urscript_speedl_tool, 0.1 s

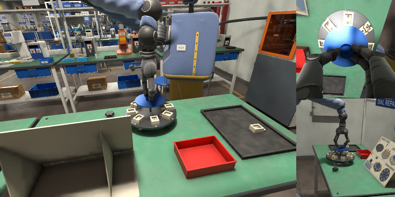R -4 322 663, 0 100 0, -18 0 98, 27, tips 0 -25 175, 15 25 178, -15 25 178. Camera 473, -2 46 89, 100 4 0

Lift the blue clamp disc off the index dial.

speedl(in_tool([0.036, -0.002, -0.003, -0.02, -0.03, 0.04]), a=5)
rq_move(235)
set_thumb([0.000, 0.000, 0.000])
set_index([0.000, 0.000, 0.000])
set_middle([0.000, 0.000, 0.000])
